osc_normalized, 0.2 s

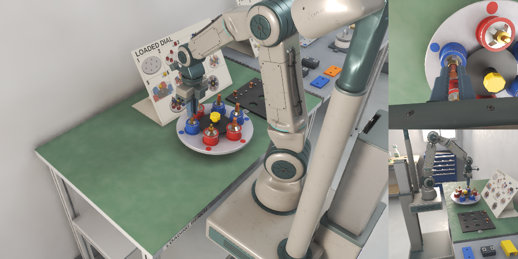R 437 -32 132, -1 0 -100, 0 -100 0, 12. Base. Camera -211 710 885, 50 -58 -64, -76 -65 0

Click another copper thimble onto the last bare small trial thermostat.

[0.000, 0.000, 0.020, 0.001, -0.006, 0.001, 0.51, 0.000, 0.000, 0.000]
